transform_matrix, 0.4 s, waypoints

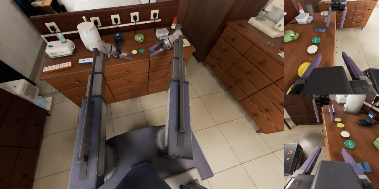R 756 -295 66, 19 78 -59, 97 -23 1, 70. L 757 -103 67, 10 -80 -59, -99 -13 0, 70. Camera 26 -18 653, 49 -13 -86, -26 -97 0
right matrix: 0.131 0.973 0.188 0.756 0.577 -0.229 0.784 -0.295 0.806 0.006 -0.591 0.066; gripper: 0.070
left matrix: 0.077 -0.992 0.104 0.757 -0.585 -0.129 -0.801 -0.103 0.808 0.001 -0.590 0.067; gripper: 0.070

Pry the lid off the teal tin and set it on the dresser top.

done
